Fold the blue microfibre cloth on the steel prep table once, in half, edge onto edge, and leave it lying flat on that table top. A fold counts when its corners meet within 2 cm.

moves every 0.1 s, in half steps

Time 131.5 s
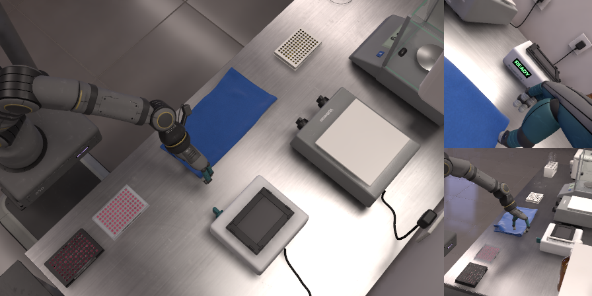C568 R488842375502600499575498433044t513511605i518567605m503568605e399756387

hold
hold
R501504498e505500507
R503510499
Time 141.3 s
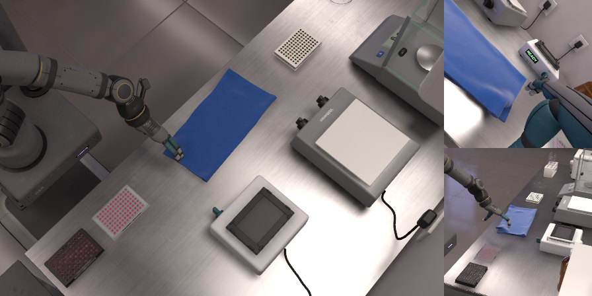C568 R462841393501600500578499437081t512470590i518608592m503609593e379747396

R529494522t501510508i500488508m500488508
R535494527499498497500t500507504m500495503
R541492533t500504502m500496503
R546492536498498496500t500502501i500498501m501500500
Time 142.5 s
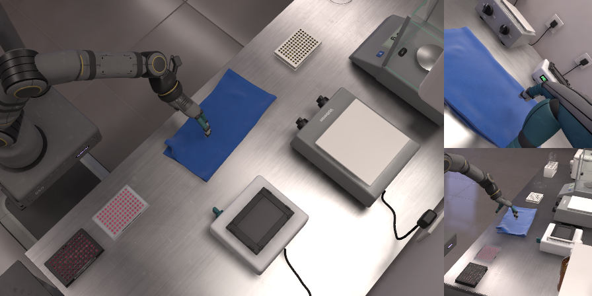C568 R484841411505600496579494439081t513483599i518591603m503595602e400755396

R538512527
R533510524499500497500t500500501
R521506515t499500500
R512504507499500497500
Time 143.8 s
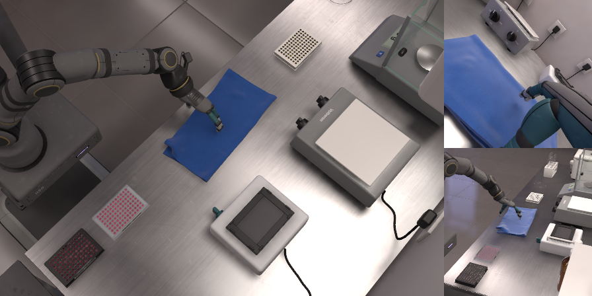C568 R491845415509599494579489439081t513484600i517593603m503596602e406760400

R499514497499500495500
R501512498498500496500
hold
hold
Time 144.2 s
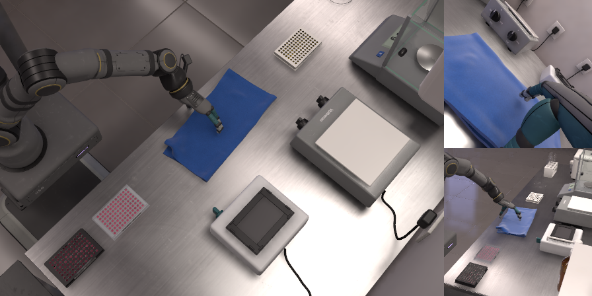C568 R491847415511599493579487440081t513484600i517593602m503596602e407760400

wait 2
R501500498
R503502495
R506502494
R508500491
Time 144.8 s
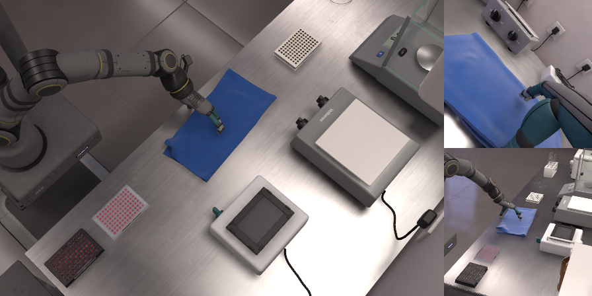C568 R492848415511599493579487440081t513484600i517594602m503596602e407761400

R510500492
R509500489
R509500489
R509498489
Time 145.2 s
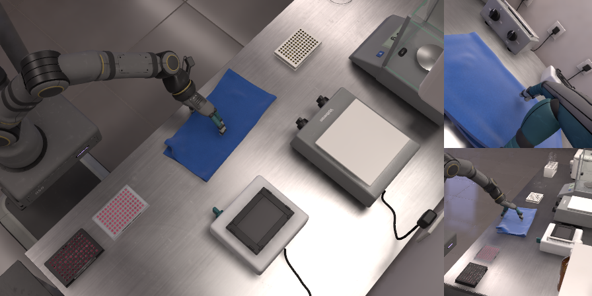C568 R493848414511599493579487440081t513484600i517594602m503596602e408761400

R509498489
R511498490
R510500492
R510500492
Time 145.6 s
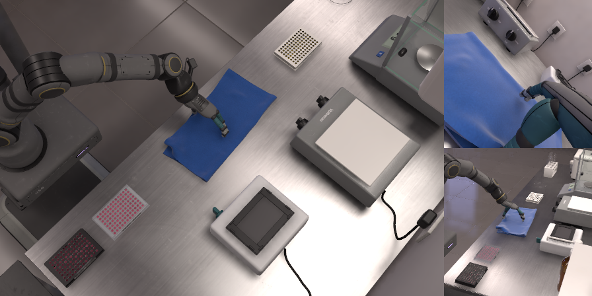C568 R495848413511599493579487440081t513484600i517594602m503596602e409762399

R508500491
R508498491
R507498492
hold
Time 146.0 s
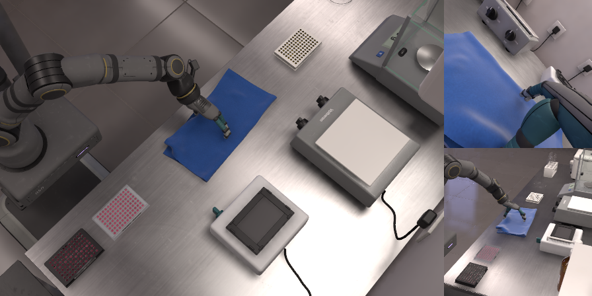C568 R496848411511599493579487440081t513484600i517594602m503596602e409763399

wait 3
R499500497
R499502497
hold
R499502497502500501500
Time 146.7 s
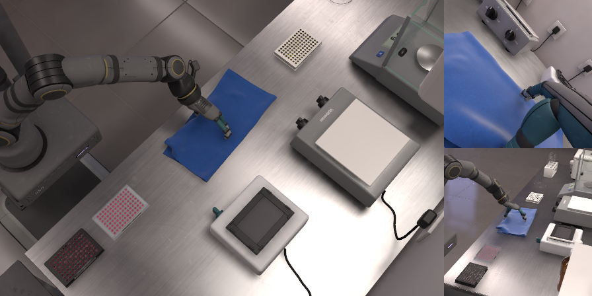C568 R497848411511599493579487440081t513484600i517594602m503596602e410763399

R500502500
R500504500
R501504498502500501500
R499504497
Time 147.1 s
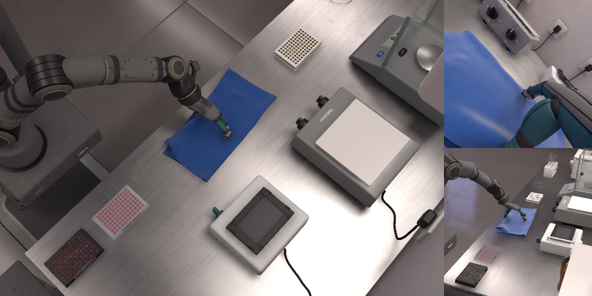C568 R497849411510599493579488440081t513484600i517594602m503596602e410763399

R499504497502500501500
R499504497502500501500
R501504498t500501500
hold
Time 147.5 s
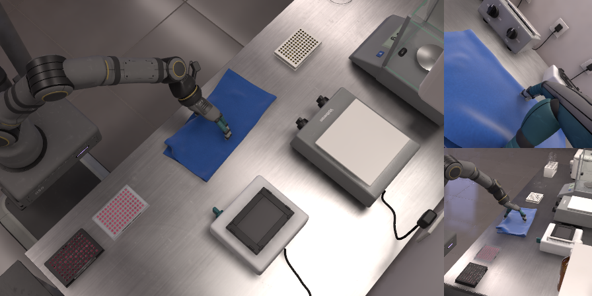C568 R497849411510599494579489440081t513484600i517594602m503596602e410763398

R501504498500500500500
R499502497
R499502497t501501501
R499498497
hold
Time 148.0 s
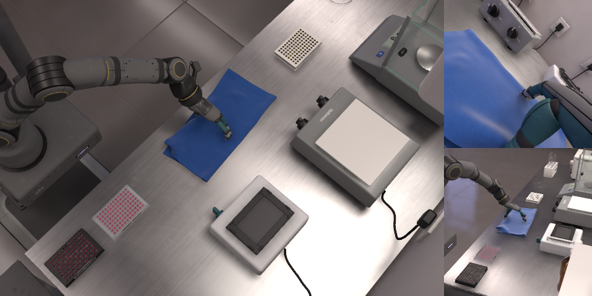C568 R497849411509599495579490440081t512484600i517595602m503596602e410763398

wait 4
R499504497t501499500i500503498m500502499
R502506497500500500500t501498499i500503498
Rt501498499i500503498
R502506497t501498499i500503498
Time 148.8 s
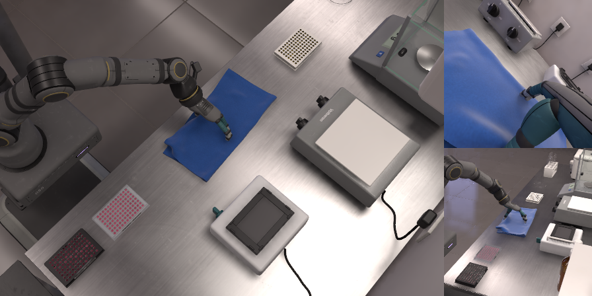C568 R497849411509600495579490440081t513482599i517594602m503597601e411764398

R499504497t501499499i500504497
Ri500504497
hold
Ri501503498
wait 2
R502504497t501498499i500505496m500503498
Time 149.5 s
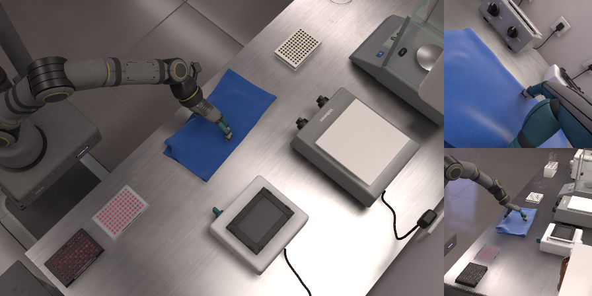C568 R497850411508600495579490440081t513481598i518595602m503597601e411764398

R503506495t501497498i500505496
Ri500505496
R502504497t500498499i500504497
Ri500503497
Ri500503497
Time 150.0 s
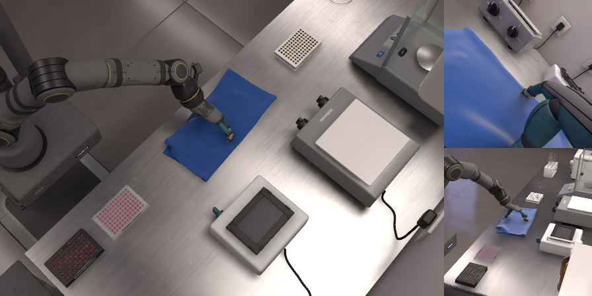C568 R498850411509600495579490440081t513477597i518597601m503600599e411764398

R498502499i500503497
Rt500501500i500503497
Ri500503497
Ri500503497
Rt500501501i500503497
Ri501503497
Ri501504497
R502504497t500498499i501507495m500502498
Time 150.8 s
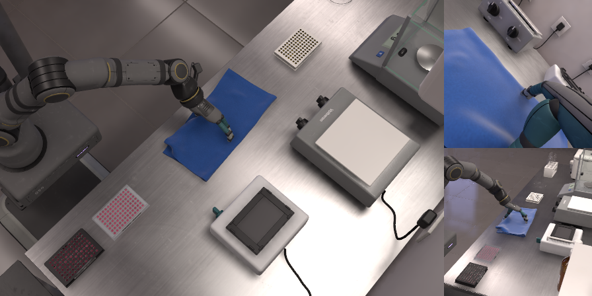C568 R498850411509600495579490440081t513478597i518597600m503600599e411764398

R503506495t500498498i500507495
R503506495498500496500t500497498i500506495m500502498
Rt500498498i500505496
Ri500504497
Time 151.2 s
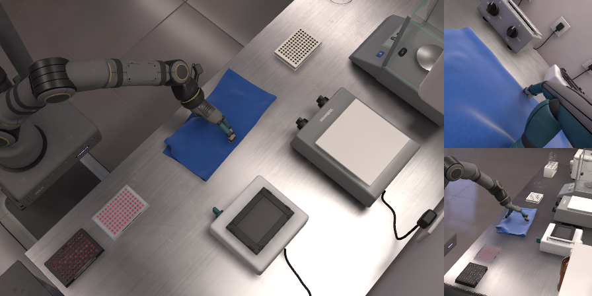C568 R498850410509599495579489440081t513475595i518601598m503603597e412764398

R499502497498500499500i500503497
Rt500501500i500503497
Rt500502501i500503497
Ri500503497
Rt500502501i500503497
Rt500503501
hold
R499502497t500501501i501505496m500502499
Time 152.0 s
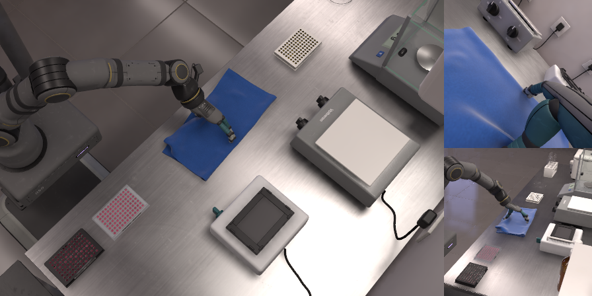C568 R498850410509599495579489440081t513475594i517602598m503603597e412765398

R500504496t500499500i501506495m500503498
R503506495500500500500t500498499i501506495
R504508493t500498499i500505496
Rt500498499
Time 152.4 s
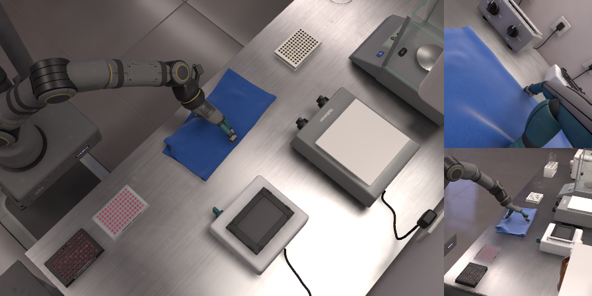C568 R499851410509599495579490440081t513473593i518605596m503605595e412765398

R499504497i500503497
Ri500503497
Rt499500500i500503497
Ri500503497
Ri500503497
Ri500503497
R499502497i500503497
Ri500503497
Rt499500500i500502497
R500504496t499498498i500503496m500503498
R503508495500500500500i500503496
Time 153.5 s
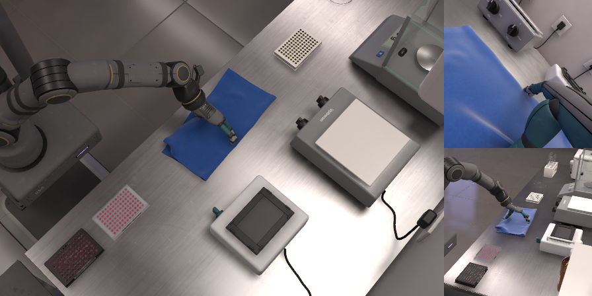C568 R499851410509600495579490440081t513470591i517605596m503607594e412765398

Ri501503496m500502498
Rt499499500
hold
Ri500501498
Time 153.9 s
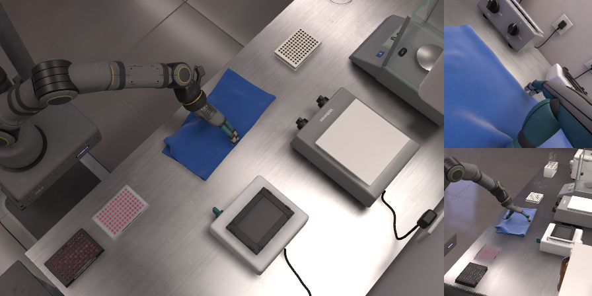C568 R499852409508600496579491440081t513469590i518608592m503608593e413766397

Rt497501500
Rt496501500
Rt500502501i500496503m500499501
Rt501506504i500494504m500497501
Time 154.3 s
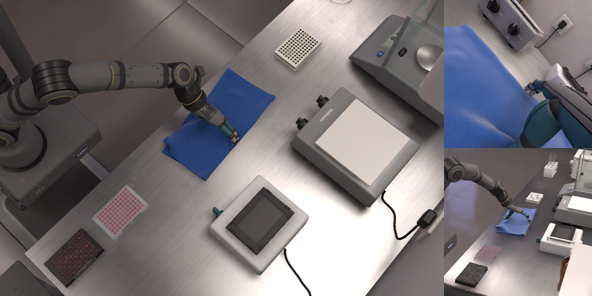C568 R499852409508600496579491439081t511469590i518606593m503608593e413766397

Rt501510507i500491505m500496502
Rt501509506m500496502
Rt501506505i500497502
Rm500499501
R501506494t501503502i500503498m500502499
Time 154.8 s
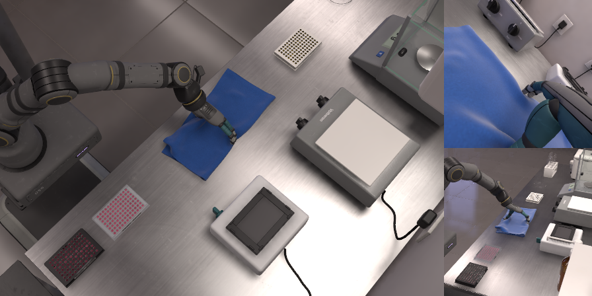C568 R499851410508600496579491440081t512472592i518600597m503603595e413765397

R504508493498500496500t501500499i500507495m500505497
Rt500497497i500510493m500507496
Rt500497497
Rm500503498
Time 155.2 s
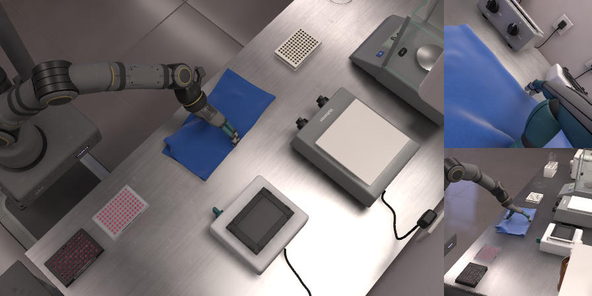C568 R500852409508600496579491440081t513469589i518609591m503610592e413766397

hold
hold
R498498499496500495500
R498494499493500491500
R498490499490500489500
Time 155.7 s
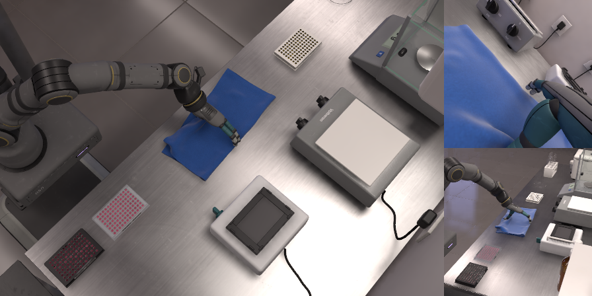C568 R500851409510599495579489440081t513468589i518610590m503610591e413765398

R498488499490500489500
hold
hold
R499496497498500496500
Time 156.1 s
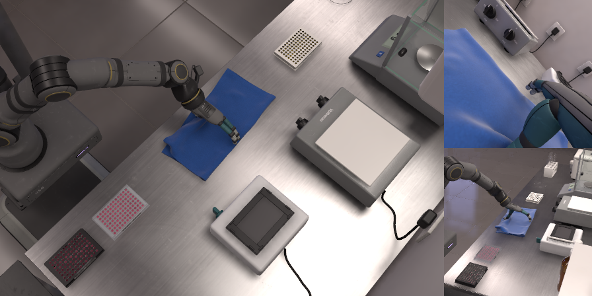C568 R500850409514599491579484440081t513468589i518610590m503611591e412765399

hold
hold
R499500497
Rt500501500
R497498498500502500500t500503503i500496503m500497503
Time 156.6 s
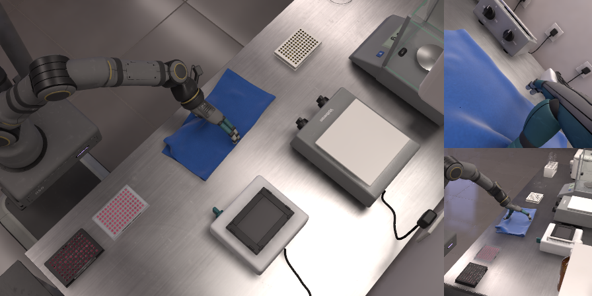C568 R500850409515598490578482440081t513468589i518610590m503611591e411764399

R487494502498508499500t500508507i500491507m500491507
R481488505499514497500t500512509i500487509m500488509
R476488505498518496500t500511508i500489508m500489508
R480490502498520499500t500508506i500495504m500495504
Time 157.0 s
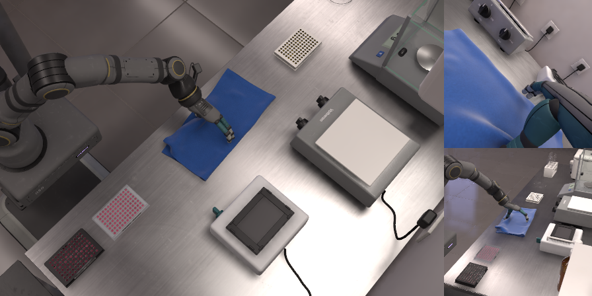C568 R498849409515598489575482437081t513475594i518600597m503602598e411764400

R486494501498516499500t500505504i500497502m500496502
Rt500502502m500499501
Rt500497497i500494502m500496501
Rt500496497i500499500m500499500
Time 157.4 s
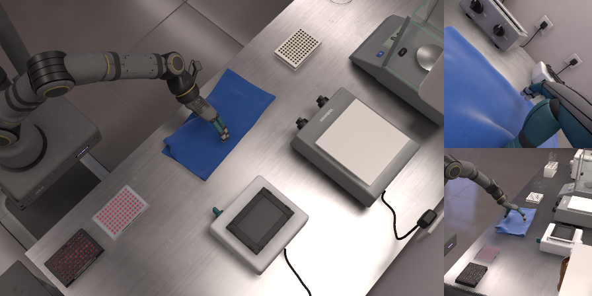C568 R496848410515598487570481431081t513480599i518595600m503597602e410764401

Rt500502501
Rt500504502i500501500m500499500
Rt500501500i500502500m500500501
R491498504498506499500t500504502i500496503m500494504
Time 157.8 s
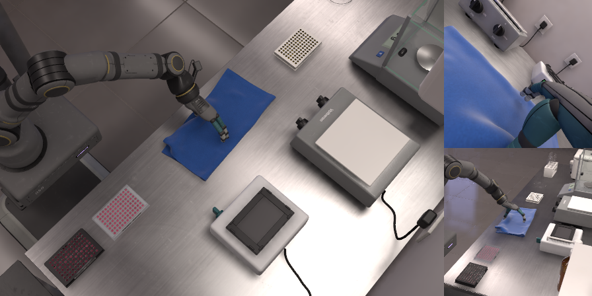C568 R496848410515598487570481431081t513480598i518595601m503595601e410764401

R481498509498514496500t500509505i500490505m500489504
R477498512498520496500t500511506i500486505m500488503
R479498508498522496500i500488503m500490501
R486500504498518499500t500509503i500497501m500495500
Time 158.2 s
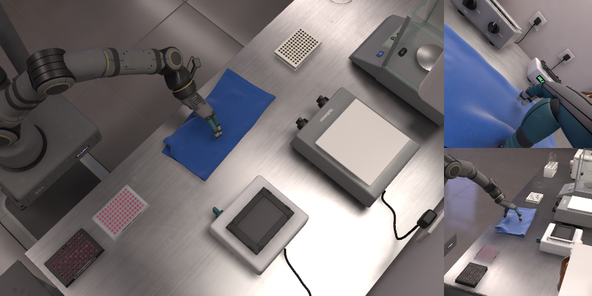C568 R493847411515598485563479426081t513489603i518583606m503584606e410764403

Rt500504502i500498500m500497500
hold
Rt501505501
Rt501503501i500501500
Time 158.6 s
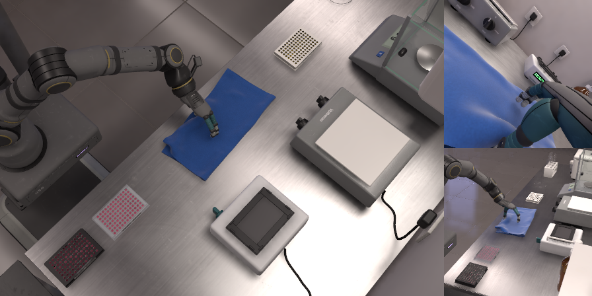C568 R492847412514598484560479423076t512493604i518581606m504581605e411764404

Rt501509502i500498501m500497500
Rt500504500i500500499m500500499
Rt500505501i500498500m500499500
Rt500509501i500496500m500498500
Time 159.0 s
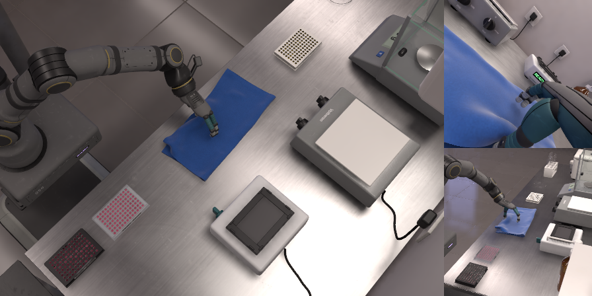C568 R492847412514598484560479423070t512497605i518580606m504580605e411764404

Rt500501499i500501499m500501500
Rt501504500i500499500m500498500
Rt501498499i500503499m500502500
Rt501498500
hold
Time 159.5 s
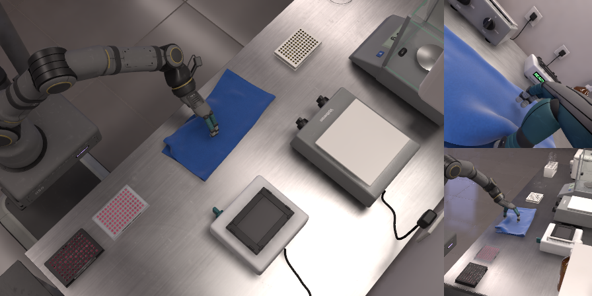C568 R492847412514598484560479423068t512499605i518580605m504580605e411764404

Rt501498500
Rt501498499
hold
Rt501497499
hold
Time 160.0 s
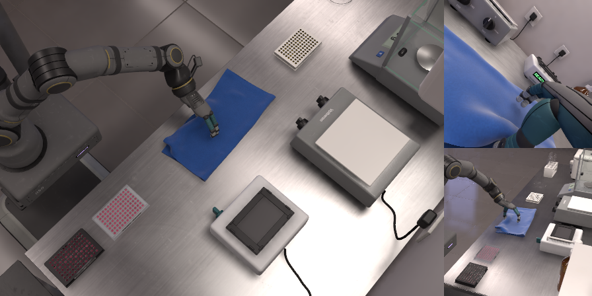C568 R492847412514598484560479423071t513497604i518581605m504581605e411764404

Rt500498500
R499504497502500501500
R500504496503500502500
R500506496505500503500
R500506496506500506500
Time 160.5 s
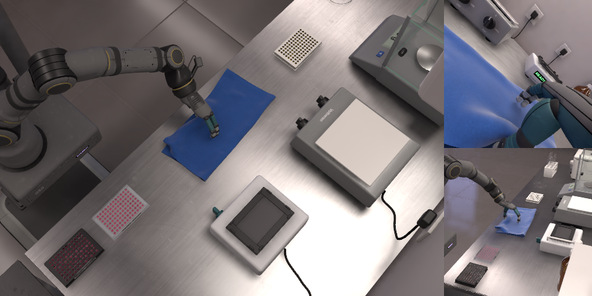C568 R492847411513598485560480422071t513497604i518581605m504581605e411764403

R499508497508500507500t500500501
R499508497508500507500
R499508497509500505500
R500508496508500507500
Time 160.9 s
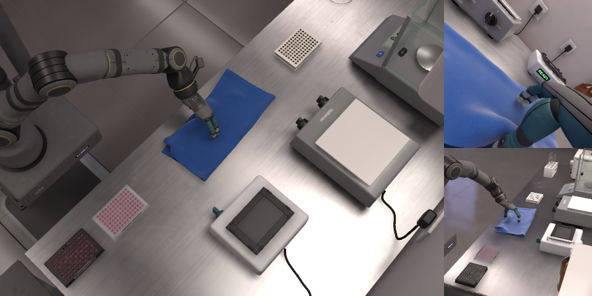C568 R492848412509599490560487421070t513498605i518581605m504581605e411764402

Rt500500499
hold
Rt500501500i500496501m500499500
Rt500508501i500492501m500496500
